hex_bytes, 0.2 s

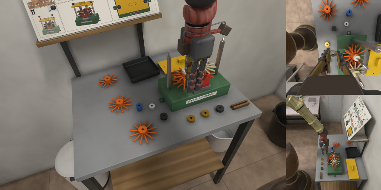R 116 395 431, 1 100 0, -30 0 95, 21. Base. Camera 545, -8 71 70, 99 11 0

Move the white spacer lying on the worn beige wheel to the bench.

9446D79B2800800800E7B800800800
